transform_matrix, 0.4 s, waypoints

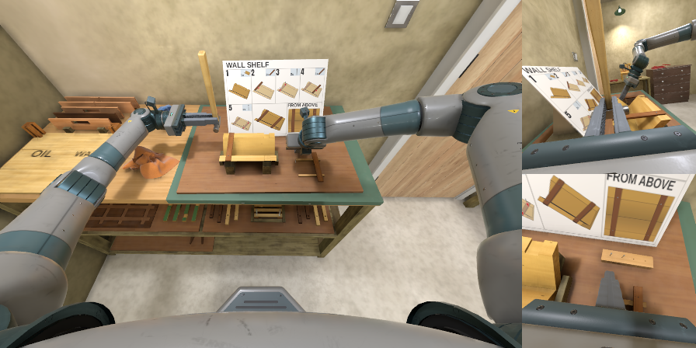R 697 -152 30, 55 0 -84, 2 -100 1, 0. L 728 171 161, 5 -100 0, -100 -5 0, 15. Base. Head 0 52. Camera 133 1 597, 61 0 -79, 0 -100 0
right matrix: 0.836 0.017 0.548 0.697 0.017 -1.000 0.004 -0.152 0.548 0.006 -0.836 0.030; gripper: 0.000
left matrix: 0.000 -0.999 0.046 0.728 -0.005 -0.046 -0.999 0.171 1.000 0.000 -0.005 0.161; gripper: 0.015
base: 0.000 0.000 0.000
head: -0.001 0.908

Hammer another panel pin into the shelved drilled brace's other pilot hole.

right matrix: 0.966 0.018 0.257 0.659 0.018 -1.000 0.003 -0.145 0.257 0.001 -0.967 0.057; gripper: 0.011
left matrix: -0.002 -0.999 0.045 0.728 -0.003 -0.045 -0.999 0.171 1.000 -0.002 -0.003 0.163; gripper: 0.000
base: 0.000 -0.001 0.000
